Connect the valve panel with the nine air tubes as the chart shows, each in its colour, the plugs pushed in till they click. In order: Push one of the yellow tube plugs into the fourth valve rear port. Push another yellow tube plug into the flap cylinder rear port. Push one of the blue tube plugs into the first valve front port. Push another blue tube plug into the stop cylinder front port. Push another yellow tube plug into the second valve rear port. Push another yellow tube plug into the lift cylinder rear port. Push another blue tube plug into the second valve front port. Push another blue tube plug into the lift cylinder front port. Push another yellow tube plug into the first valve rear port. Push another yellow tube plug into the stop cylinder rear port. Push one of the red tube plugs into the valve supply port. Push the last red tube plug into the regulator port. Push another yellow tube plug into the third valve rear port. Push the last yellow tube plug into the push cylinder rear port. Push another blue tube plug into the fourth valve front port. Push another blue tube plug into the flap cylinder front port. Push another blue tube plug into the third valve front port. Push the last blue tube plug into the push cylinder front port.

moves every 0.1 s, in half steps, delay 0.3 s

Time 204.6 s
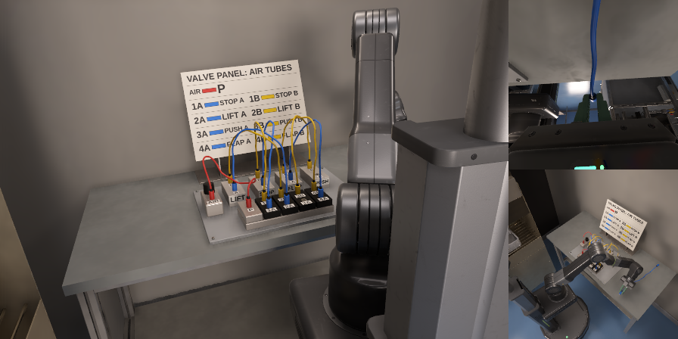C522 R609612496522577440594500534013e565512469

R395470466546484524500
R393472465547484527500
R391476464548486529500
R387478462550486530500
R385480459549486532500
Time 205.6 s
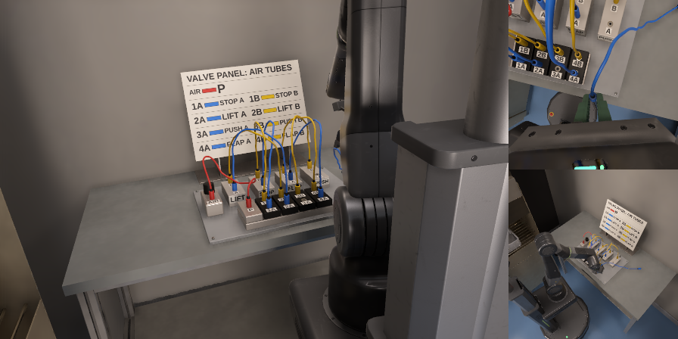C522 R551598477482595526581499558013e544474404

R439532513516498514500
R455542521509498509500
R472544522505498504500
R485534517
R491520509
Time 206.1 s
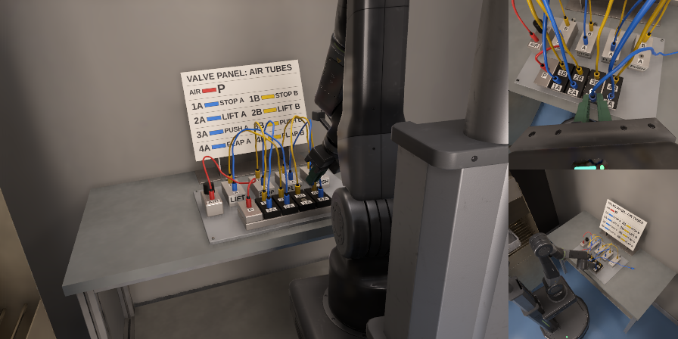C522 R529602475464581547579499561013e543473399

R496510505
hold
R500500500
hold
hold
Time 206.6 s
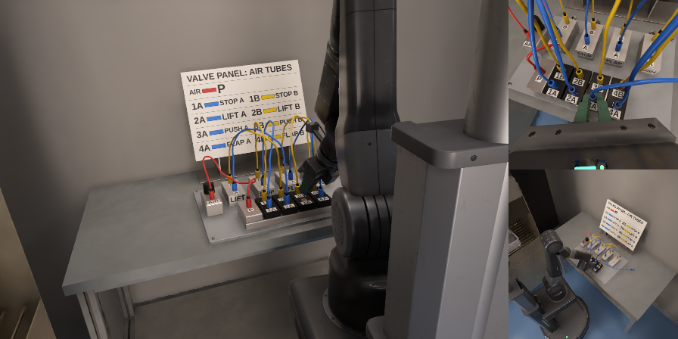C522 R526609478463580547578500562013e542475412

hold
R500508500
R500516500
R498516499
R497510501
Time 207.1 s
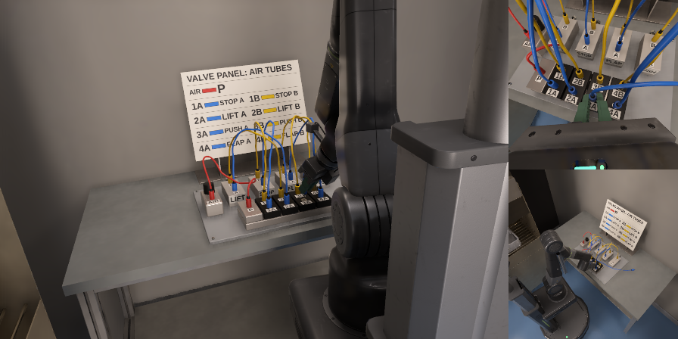C522 R526609478463580547578500562013e542475413

R496506503
R496506505
R496508503
R498512499
R499518497
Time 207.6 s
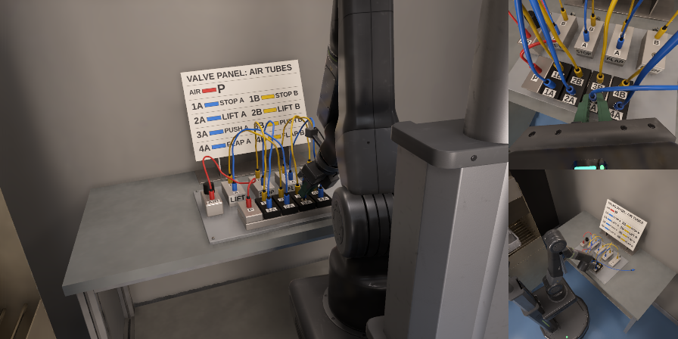C522 R525612479463580547578500562013e543477418

R499524497499500502500
R499522497
hold
R496508498
R498502499
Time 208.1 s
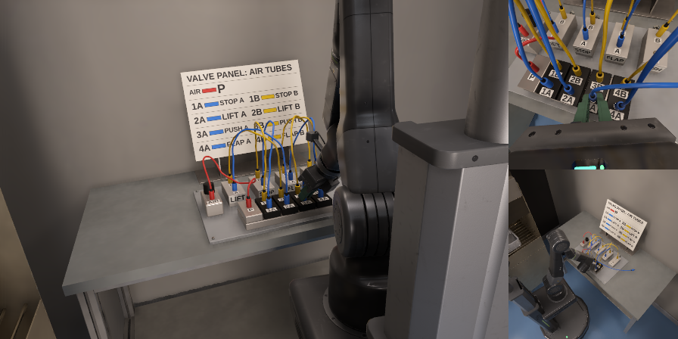C522 R526615479462579549579500562013e544478422

R498500499
hold
hold
R498500499500500500519
hold
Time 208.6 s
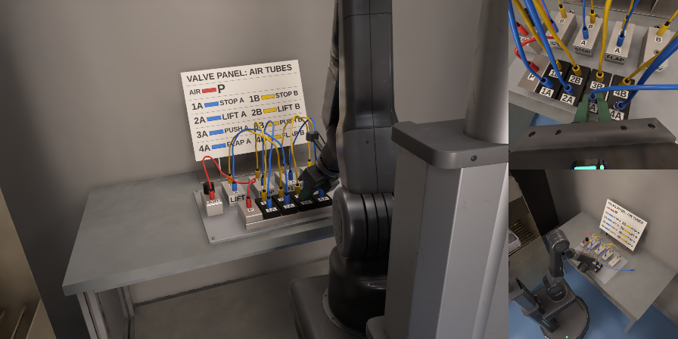C522 R526615479462580548578500562013e544478422

hold
hold
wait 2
R501498498
R502492496
R506482492500498500500
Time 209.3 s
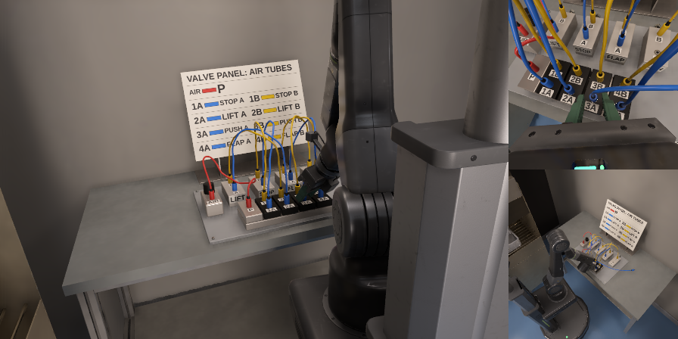C522 R525615479462580548579500562032e543478422

R518462480498496499500
R531444468498492499500
R545438466495482496500
R558444472491470491500
R569458490487458485500
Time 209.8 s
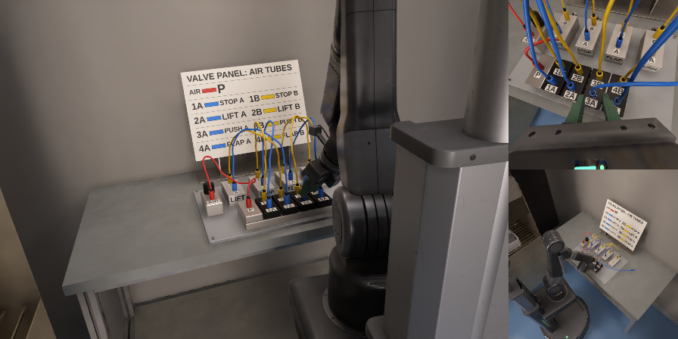C522 R527611477462580546577500563032e543476414

R577472510485450480500
R582482537485446475500
R585488558485444471500
R584494575489442466500
R581498587492442465500
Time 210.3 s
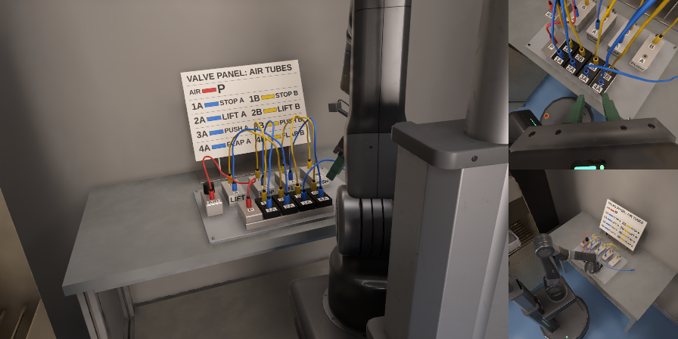C522 R546597473459588523550500587032e545474401

R572502596497440465500
R563508601499440464500
R557516609504440464500
R551520617509438467500
R546522622513438468500
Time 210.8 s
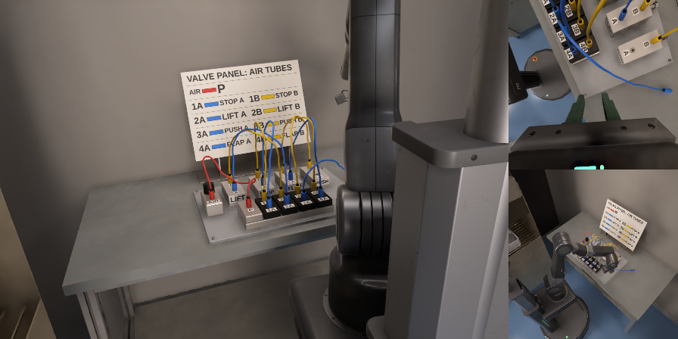C522 R567595496483598500498500600032e549479425

R539524623516438470500
R528528624519438474500
R515530622521438474500
R496530611525444474500
R480530594532452475500
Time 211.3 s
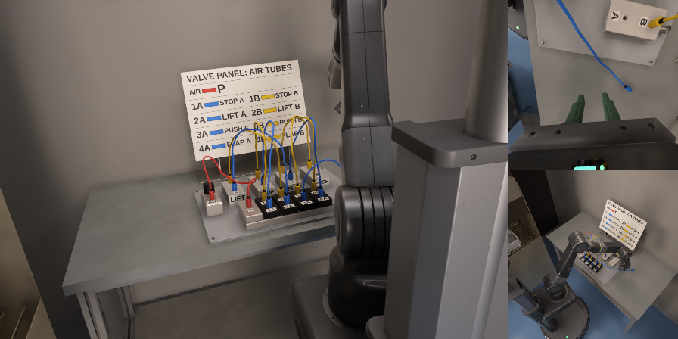C522 R580601528511599508444500583032e550491447

R472536569530462479500
R470544545525474485500
R477548525517484492500
R486544511511492496500
R495532502
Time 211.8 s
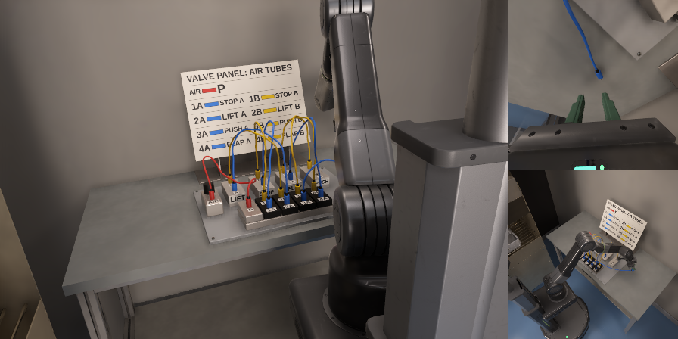C522 R577610553523590537414501552032e546500460

R498516499
R499506497
hold
hold
hold
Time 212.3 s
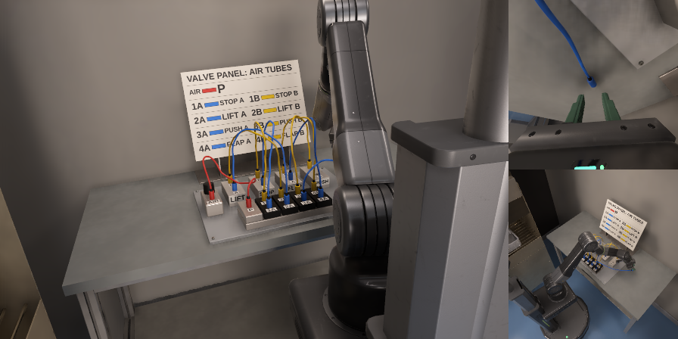C522 R575618555523587543412500547032e546504464

R499508497500494500500
R498518495500488500500
R498522495500486500500
R498522495500488500500
R498524495
R500524496
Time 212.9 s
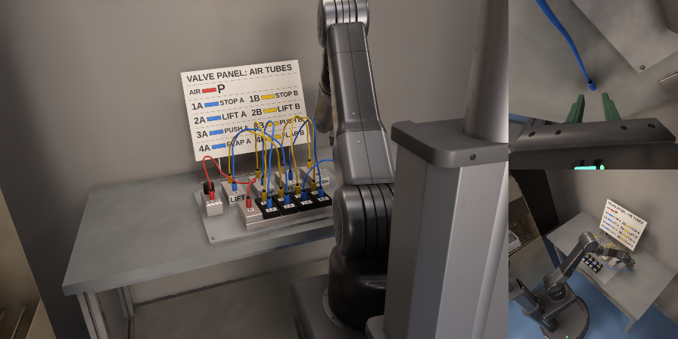C522 R575620555521587544410500543032e546505465

R500518496
R499510497
R499504497
hold
hold
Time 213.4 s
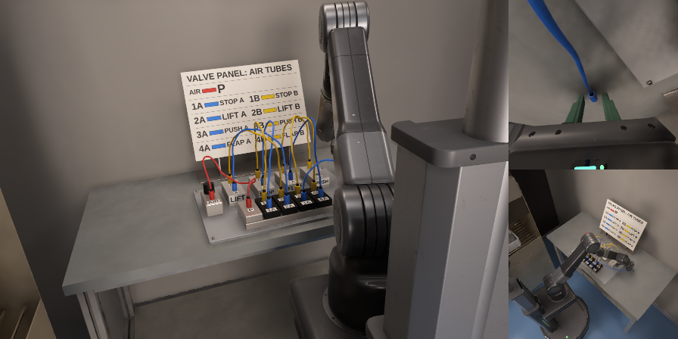C522 R575627554519587545408500538032e547508468

hold
R499498497500500500468
hold
hold
R500498500
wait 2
R499498497
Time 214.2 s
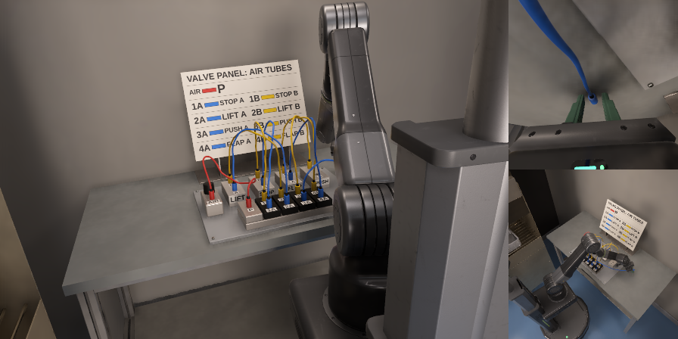C522 R574627554519587545408500539032e547508468

hold
R499496497
R501490498
R506480496499500502500
R512468494497500501500
R528464491492500503500
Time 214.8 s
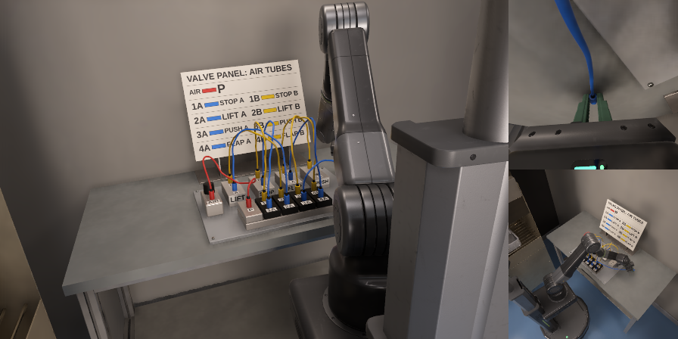C522 R574627554519587545408500539014e547508468

R552468489484500506500
R557476487478504509500
R543486485472512513500
R515488483465520517500
R482482483462526520500
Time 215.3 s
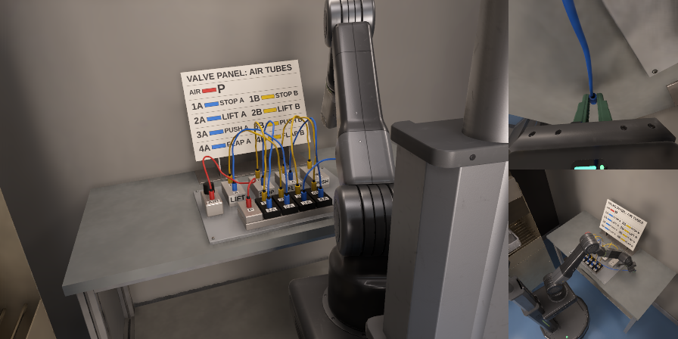C522 R581620553517590540408500538014e550505465

R456476477460530523500
R437474470459534527500
R427474463456534532500
R423474457455532539500
R424472455455528543500
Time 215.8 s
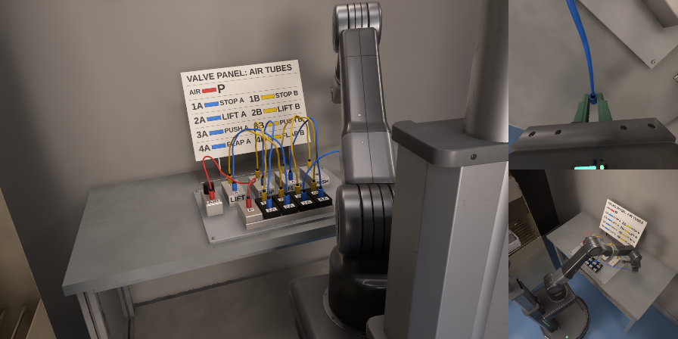C522 R582616548504600508417499556014e554509468

R422472454455526547500
R422470450459524549500
R424466446464522547500
R430474447471518537500
R436498452479514526500
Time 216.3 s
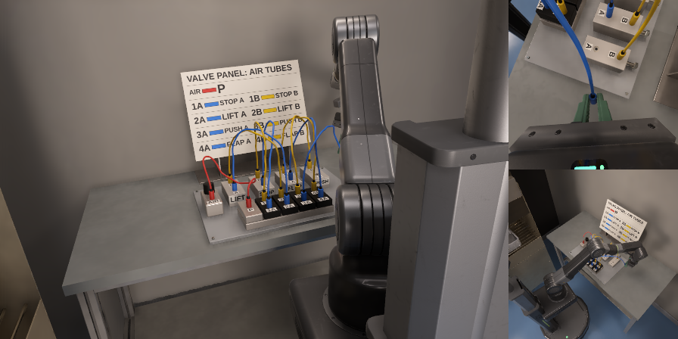C522 R562609538466590472436500577014e555516474

R447516462488508516500
R460526472494504508500
R475524482
R487516490
R495508496
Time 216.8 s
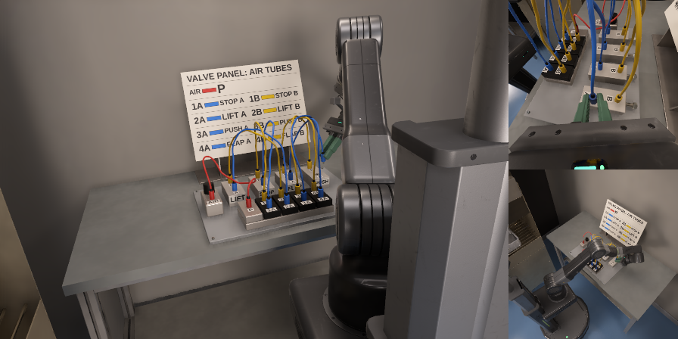C522 R545606526437567461447500585014e557515473

hold
hold
R499498497
hold
R499502497
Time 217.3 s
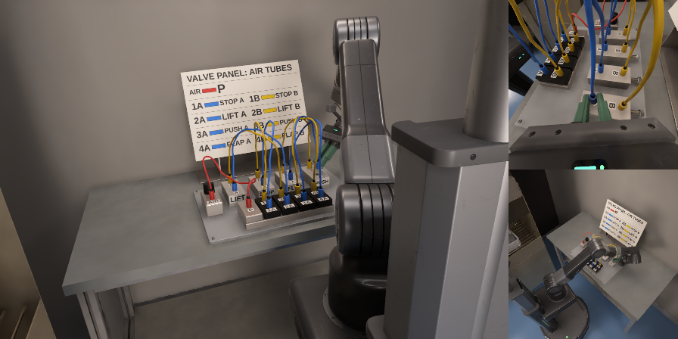C522 R541610523436566461448500585014e555516474

R499510497
R497516496
R497512496
R495508496
R494504495
R494506495
R497510496500500500500
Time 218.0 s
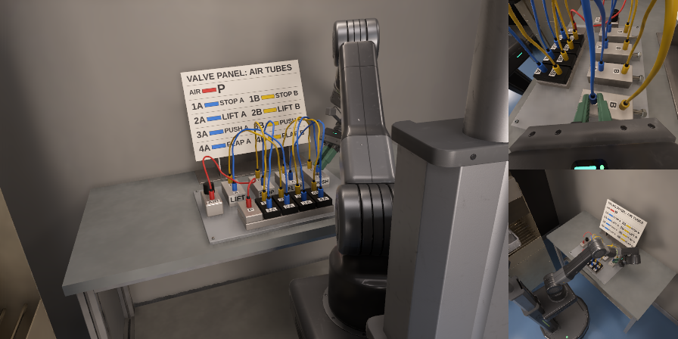C522 R541613523436566460448500585014e555517475

R499516497
R499526497
R499526497
R499520497
R499516497
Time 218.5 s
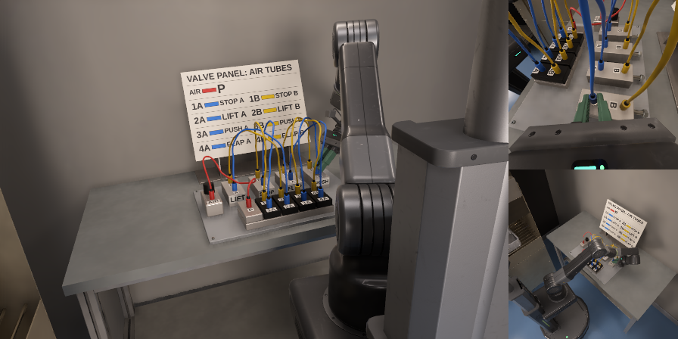C522 R541614523435565461448500585014e555518475

R500508496
R500504496
hold
hold
R500502496501500498516
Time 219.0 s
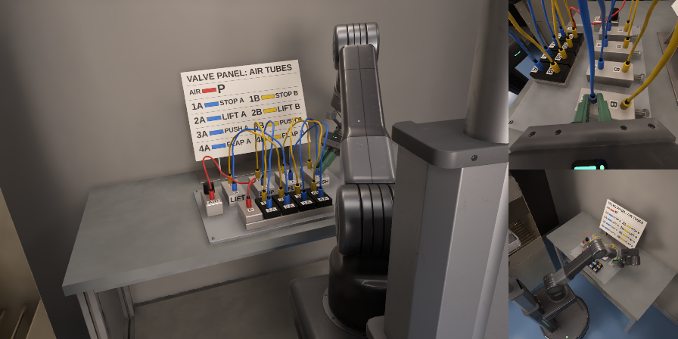C522 R541615523435564460448500585014e556519476

hold
hold
hold
R499500497
hold
R502494501
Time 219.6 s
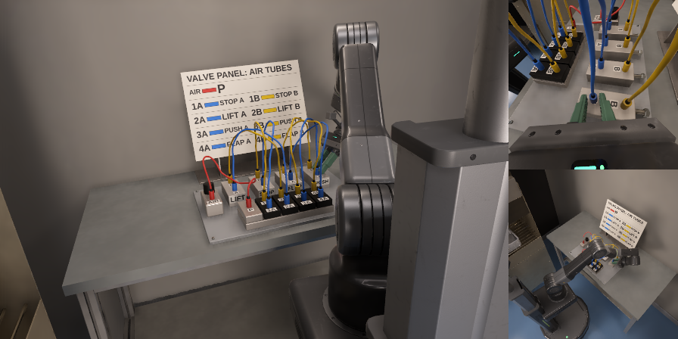C522 R541616523435565461448500586030e556518476

R505488503
R518474509
R536456517
R553444523502504496500
R568440525503506495500
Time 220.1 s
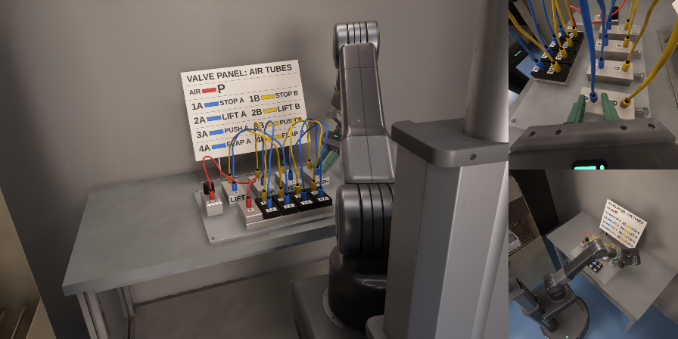C522 R541615523435565461448500585030e556518475

R569438517503508493500
R560436504503512493500
R545426488507516490500
R535414477506520487500
R515420469506520487500
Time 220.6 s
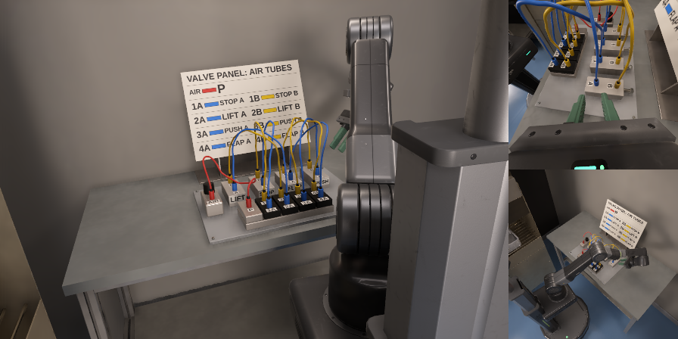C522 R558599529436569466453500588030e562516472

R494444466504518491500
R474464466501514494500
R467474467498508499500
R469480472499504502500
R482488483
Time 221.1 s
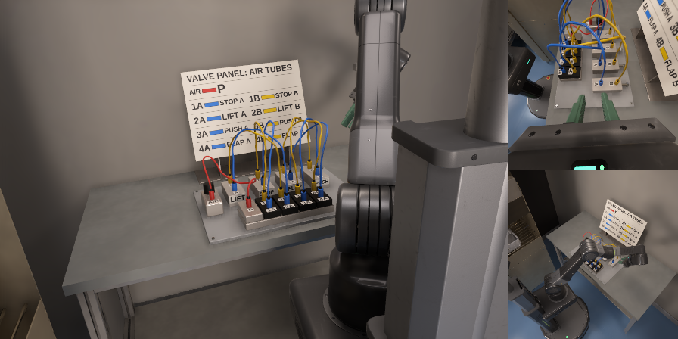C522 R563581523438576480469500595030e563500457

hold
R497498496
hold
hold
hold
hold
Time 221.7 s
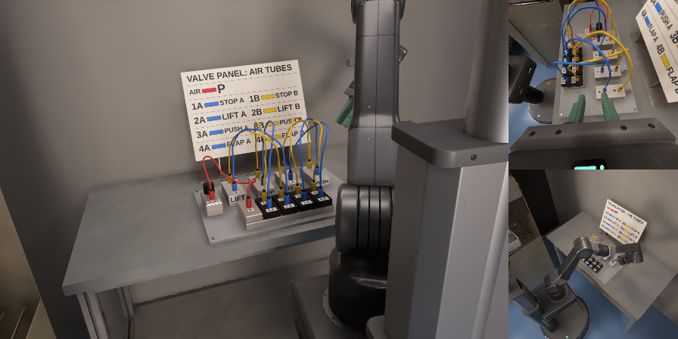C522 R558577518438576481472500596030e560494450

hold
hold
R499500497500502500500
hold
R499498497
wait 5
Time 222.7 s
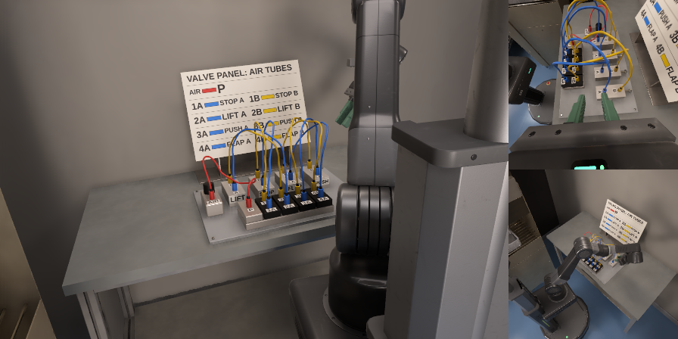C522 R558577518437576482472500596030e560494450

hold
hold
hold
hold
hold
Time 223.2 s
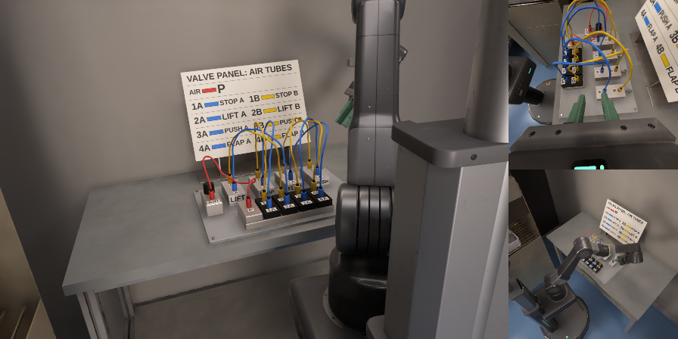C522 R558577518437576482472500596030e560494450

done
